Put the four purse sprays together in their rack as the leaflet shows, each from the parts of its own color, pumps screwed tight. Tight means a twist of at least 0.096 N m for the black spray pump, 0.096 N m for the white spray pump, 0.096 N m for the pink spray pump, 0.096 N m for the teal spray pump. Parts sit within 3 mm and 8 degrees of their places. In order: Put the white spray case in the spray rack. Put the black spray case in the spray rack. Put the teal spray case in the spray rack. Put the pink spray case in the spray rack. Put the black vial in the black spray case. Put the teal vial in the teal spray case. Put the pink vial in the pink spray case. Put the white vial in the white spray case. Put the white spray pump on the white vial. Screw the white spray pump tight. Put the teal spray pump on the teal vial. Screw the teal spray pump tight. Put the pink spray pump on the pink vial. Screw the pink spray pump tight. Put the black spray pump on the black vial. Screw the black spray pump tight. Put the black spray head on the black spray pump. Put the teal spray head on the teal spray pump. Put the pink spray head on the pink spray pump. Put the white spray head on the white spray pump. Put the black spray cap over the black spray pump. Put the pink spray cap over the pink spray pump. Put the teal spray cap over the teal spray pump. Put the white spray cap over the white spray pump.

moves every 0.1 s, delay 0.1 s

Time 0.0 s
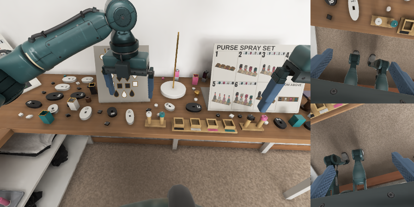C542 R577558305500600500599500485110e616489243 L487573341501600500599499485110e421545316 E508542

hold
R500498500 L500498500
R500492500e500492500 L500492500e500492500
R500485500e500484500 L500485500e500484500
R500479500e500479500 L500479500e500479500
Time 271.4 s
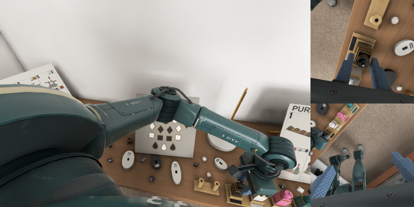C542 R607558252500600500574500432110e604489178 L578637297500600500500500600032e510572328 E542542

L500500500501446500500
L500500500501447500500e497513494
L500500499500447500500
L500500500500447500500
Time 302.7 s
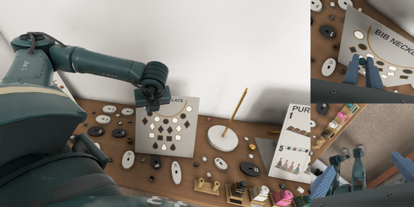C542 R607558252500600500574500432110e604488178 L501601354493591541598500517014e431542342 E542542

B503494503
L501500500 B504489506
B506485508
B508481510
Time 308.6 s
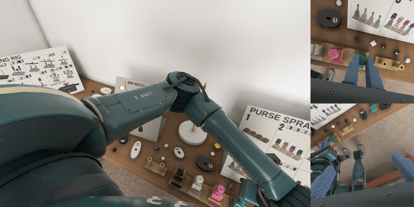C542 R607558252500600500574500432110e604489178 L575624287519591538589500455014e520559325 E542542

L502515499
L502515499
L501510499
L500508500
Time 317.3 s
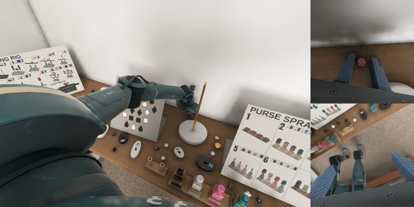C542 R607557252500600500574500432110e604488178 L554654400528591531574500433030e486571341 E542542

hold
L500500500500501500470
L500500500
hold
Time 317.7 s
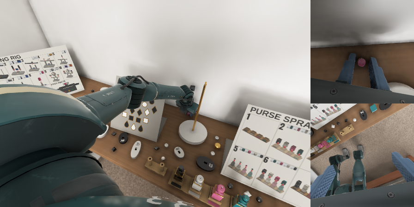C542 R607557252500600500574500432110e604488178 L554654399528591531573500432022e486571341 E542542

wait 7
L499501500
hold
hold
L500501500
hold
L500498500
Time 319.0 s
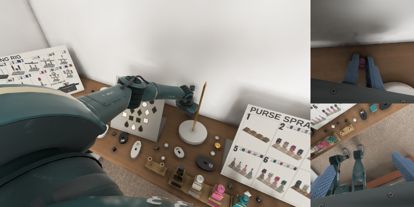C542 R607557252500600500574500432110e604488178 L554654399529591531573500432014e485571341 E542542

L500485500
L500467500
L500454500
L499449500
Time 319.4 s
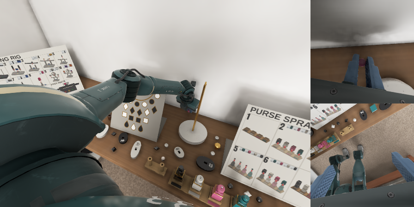C542 R607557252500600500574500432110e604488178 L554645399529591531573500432014e482567343 E542542

L495447501499499501500e480469509
L490447501e479469508
L485449500
L481451499499500501500
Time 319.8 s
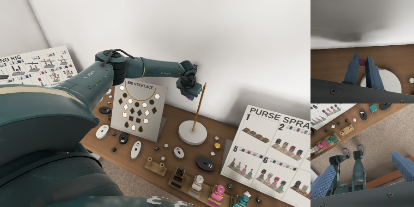C542 R607558252500600500574500432110e604489178 L550620399528591531574501433014e470552349 E542542

L477452498
L474454495
L471457493499500500500
L468460491
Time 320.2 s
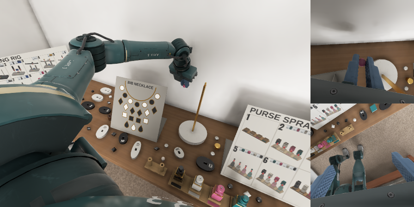C542 R607558252500600500574500432110e604489178 L540602398527591531574501433014e459545349 E542542

L463465487
L460471482499500501500
L458481477
L458493473499500500500
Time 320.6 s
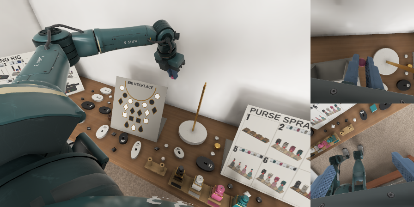C542 R607558252500600500574500432110e604489178 L524587391527591530574501433014e442540346 E542542

L460506469
L464518466
L472529466500500500500
L479535467500500499500
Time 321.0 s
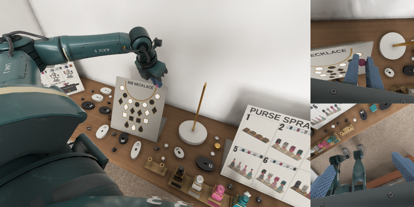C542 R607558252500600500574500432110e604489178 L507592378527591531574501433014e423541337 E542542

L484540468
L488542470500500499500
L492540473
L495534478
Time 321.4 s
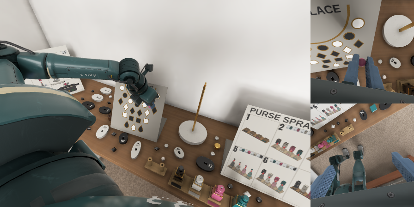C542 R607558252500600500574500432110e604489178 L501609364528591531574500433014e414543330 E542542

L497521487
hold
hold
hold
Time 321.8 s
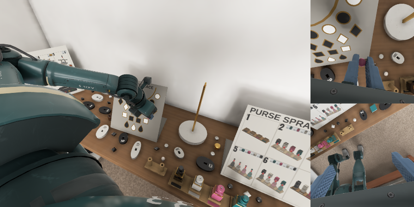C542 R607558252500600500574500432110e604489178 L500617360528591531574500433014e414544330 E542542

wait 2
B500499500
B500496501
B500493503
B501490504
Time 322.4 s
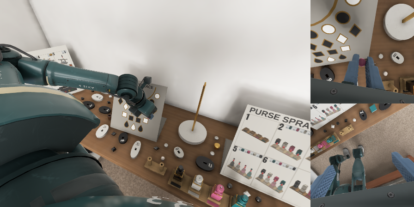C542 R607558252500600500574500432110e604488178 L500617360528591531574500433014e414544330 E542542

B501487504
B501484504
B501481506
B501478507
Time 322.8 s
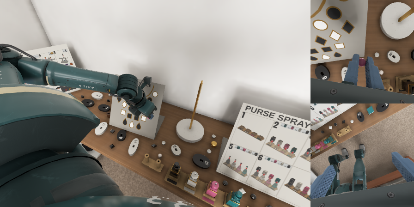C542 R607558252500600500574500432110e604488178 L500617360528591531574500433014e414544330 E542542

B501476507
B501474508
B501472509
B502470510
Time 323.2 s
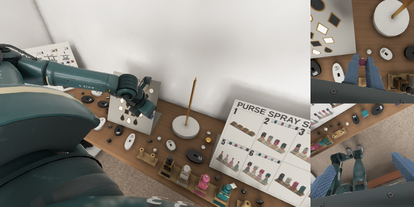C542 R607558252500600500574500432110e604488178 L500617360528591531574500433014e414544330 E542542

B502468510
B502466510
B502465511
B502464512
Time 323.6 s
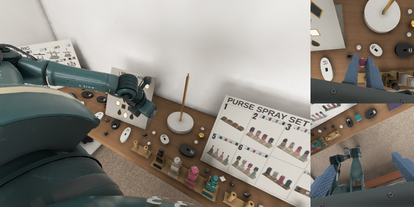C542 R607558252500600500574500432110e602488179 L500617360528591531574500433014e413544331 E542542

B502463512
B502461512
B502461512
B502460512
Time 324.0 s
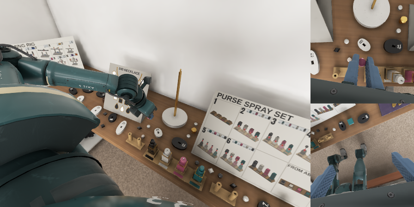C542 R607558252500600500574500432110e604489178 L500617360528591531574500433014e414544330 E542542

B503461512
B503461512
B502462512
B502462512
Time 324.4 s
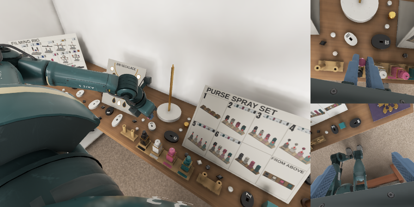C542 R607558252500600500574500432110e602488179 L500617360528591531574500433014e412544332 E542542

B502463512
B502464511
B502465511
B502466511
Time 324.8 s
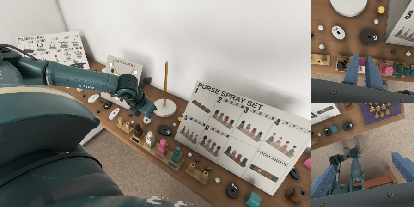C542 R607558252500600500574500432110e602489179 L500617360528591531574500433014e413544331 E542542

B502468510
B502470509
B502471509
B501473509
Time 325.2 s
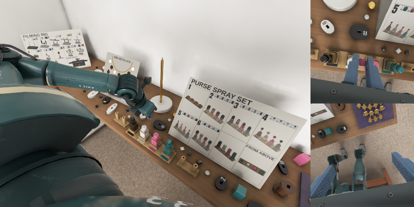C542 R607558252500600500574500432110e603489179 L500617360528591531574500433014e413544331 E542542

B501476508
L500500500 B501479506
B501481506
B501484505
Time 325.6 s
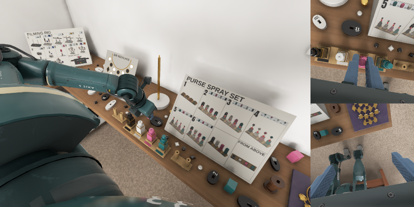C542 R607558252500600500574500432110e603489179 L500617360528591531574500433014e413544331 E542542

B501487504
B500490503
B500492503
B500495502
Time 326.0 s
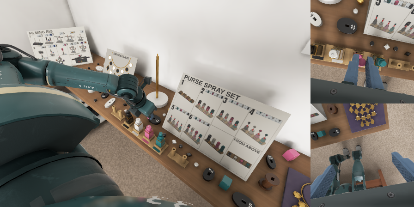C542 R607558252500600500574500432110e604489178 L500617360528591531574500433014e413544330 E542542

hold
hold
L499503501
L496514502500499500500
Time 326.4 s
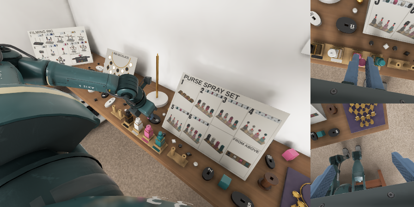C542 R607558252500600500574500432110e604489178 L500617360528591531574500433014e414544330 E542542

L494525503
L495519503501499499500
hold
L500500500500500500500
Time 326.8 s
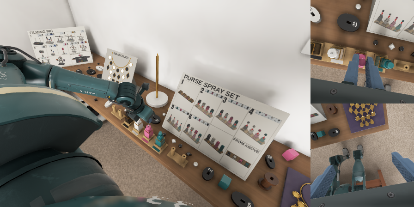C542 R607558252500600500574500432110e604489178 L498624361528590532575500434014e414545330 E542542

hold
hold
L500500500
hold
L501504500
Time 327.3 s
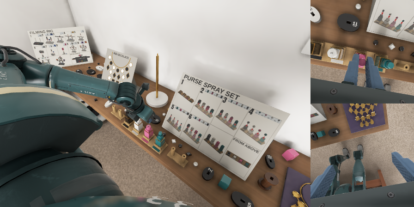C542 R607558252500600500574500432110e604489178 L498624361528591532575500434014e414545330 E542542

L502512502
L502515502
L501513501
L500509500
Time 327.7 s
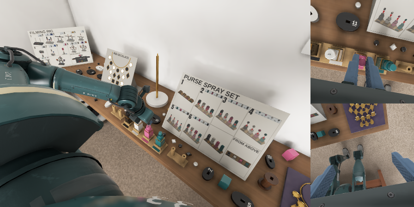C542 R607558252500600500574500432110e604489178 L498628361528591532575500434014e416546332 E542542

L500507499
L500508500
L500509500
L500507500
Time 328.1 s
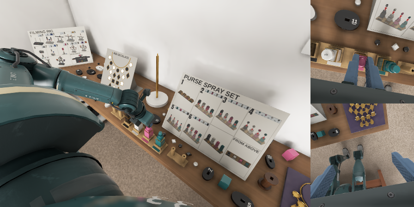C542 R607558252500600500574500432110e604489178 L499632362528591532575500434014e418547333 E542542

hold
L499505500
hold
hold
L499499500
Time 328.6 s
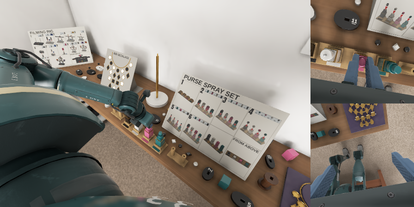C542 R607558252500600500574500432110e604489179 L499633362528590532575500434014e418548333 E542542

L499494500
L500494500
hold
hold
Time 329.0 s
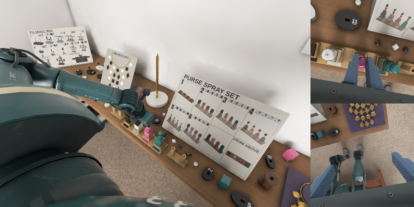C542 R607558252500600500574500432110e604489178 L498631361528591532575500434014e417547333 E542542

hold
L500503500
L500505500
L500504500
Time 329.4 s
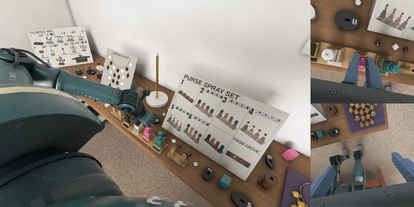C542 R607558252500600500574500432110e604489178 L498632361528591532575500434014e417547333 E542542

L500502500500500500516
hold
L500500500
hold
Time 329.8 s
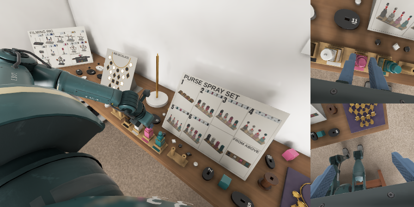C542 R607558252500600500574500432110e604489178 L499632361528591532575500434030e418548333 E542542

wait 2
R500498500 L500498500
R500491500e500491500 L500491500e500490500
R500483500e500482500 L500483500e501481501
R500478500e500478500 L500477500e500477500
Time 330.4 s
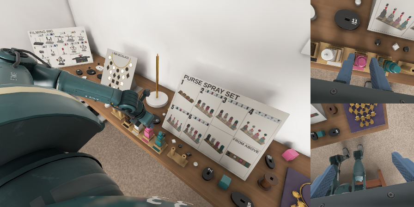C542 R607557252500600500574500432110e604488178 L498632361528591532575500434030e417547333 E542542

R500478500e500479500 L500478500e499479499
R500480500e500480500 L500481500e500480500
R500487500e501484500 L500488500e501485501
hold
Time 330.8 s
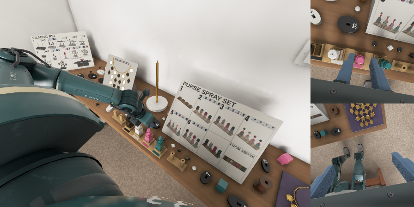C542 R607557252500600500574500432110e604488178 L498632361528591532575500434030e418547333 E542542

L500500500
hold
hold
hold
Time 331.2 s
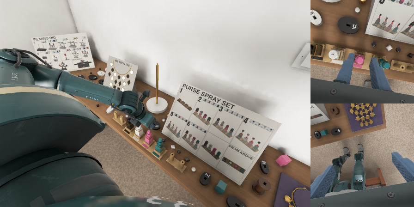C542 R607558252500600500574500432110e604489178 L499633362528591532575500434030e418548333 E542542

L493498497500493502506
L486497494500485505500
L484496492500482506500
L485496492500482506500
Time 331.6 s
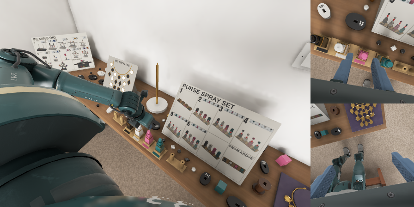C542 R607558252500600500574500432110e604489178 L494631359517592536586505448036e418548333 E542542

L484497492500483506500
L484497492500483506500
L484496491500482507500
L484496491500482507500
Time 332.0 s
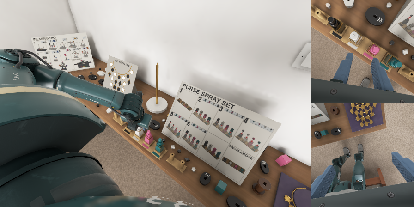C542 R607558252500600500574500432110e604489178 L488630356501593538595511469036e419548334 E542542

L484496491500483506500
L484496491500483506500
L484496491500482506500
L484496490500482506500
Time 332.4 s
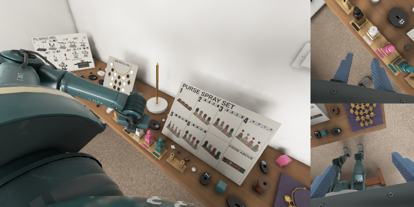C542 R607558252500600500574500432110e604489178 L480628352480592535598521499036e421549335 E542542

L484496490500482506500
L485496490500483506500
L485496490500483507500
L484495490500482507500
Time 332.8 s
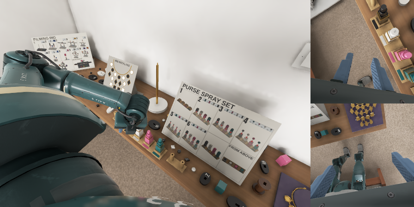C542 R607558252500600500574500432110e604489178 L474627348466590529593529521036e422550336 E542542

L484495490500482506500e504497503
L486496490500484505500
L492497494500490504500
hold
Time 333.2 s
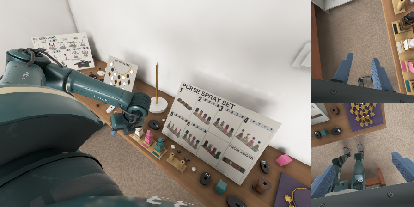C542 R607558252500600500574500432110e604489178 L467624343452586518582537544036e424549337 E542542

hold
hold
B501499495
B503497487
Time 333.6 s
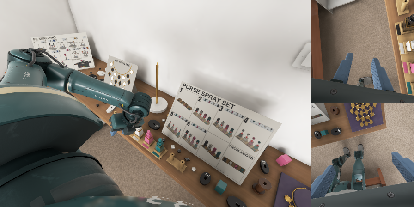C542 R607558252500600500574500432110e604489178 L467624343452586518582537544036e424549337 E542542

B504496478
B506494468
B508493459
B509491452
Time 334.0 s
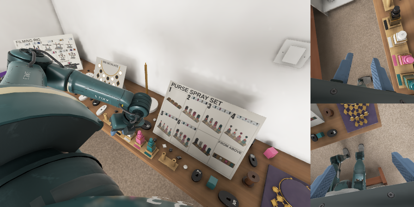C542 R607557252500600500574500432110e604489180 L467624343452586518582537544036e422549336 E542542

L500500500 B510490445
B512488438
B513487433
B513486428
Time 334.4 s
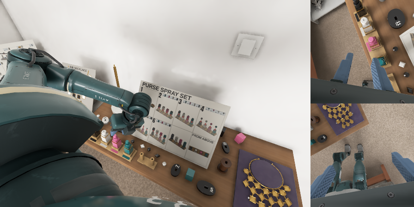C542 R607558252500600500574500432110e604489181 L467624343452586518582537544036e420549335 E542542

B513486423
B514485422
B515484419
B515485419
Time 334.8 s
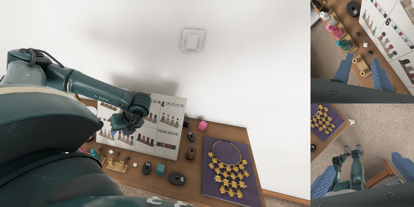C542 R607557252500600500574500432110e604489178 L467624343452586518582537544036e424549337 E542542

B514485420
B514485422
B514485424
B513487429
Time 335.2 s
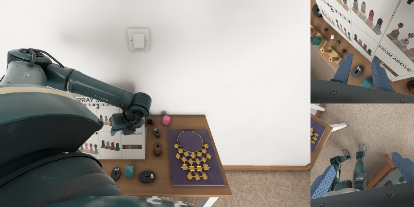C542 R607558252500600500574500432110e604489181 L467624343451586518582537544036e420549335 E542542

B512488434
B511489440
B510490446
B509491453
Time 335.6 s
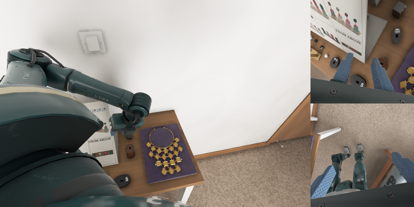C542 R607558252500600500574500432110e604489178 L467624343451586518582537544036e424549337 E542542

B507493462
B506495471
B504497479
B502498489
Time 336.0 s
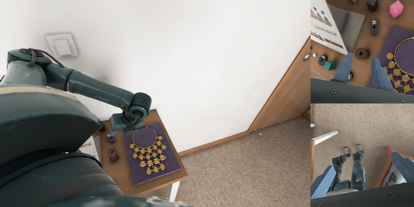C542 R607558252500600500574500432110e604489179 L467624343451586518582537544036e423549337 E542542

hold
hold
hold
hold
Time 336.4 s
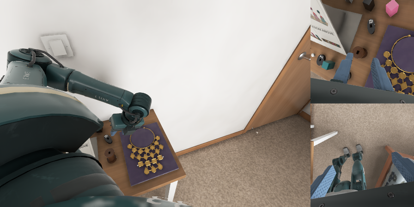C542 R607558252500600500574500432110e604489178 L467624343452586518582537544036e424549337 E542542

hold
L493501501500492503500
L486502502500485505500
L484503502500483506500
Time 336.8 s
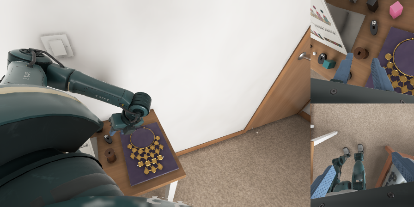C542 R607558252500600500574500432110e604489178 L464625344447584512575540553036e424550338 E542542

L484503502500482506500
L484502502500482506500
L484502502500483506500
L484502501500483506500
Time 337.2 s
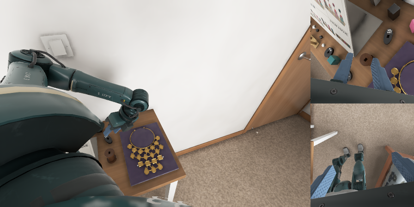C542 R607558252500600500574500432110e604489178 L458626345439579498557546568036e424550337 E542542

L485503501500482506500
L485503502500482506500
L485502502500482506500
L486502501501483506500
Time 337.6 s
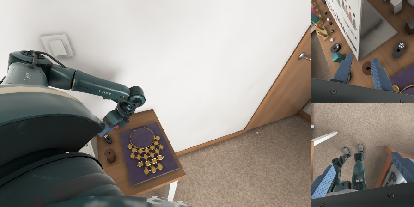C542 R607558252500600500574500432110e604489178 L451627345435574481533550580036e424551337 E542542

L486502501501482506500
L486503502500482506500
L486503502500483506500
L486502502500483506500
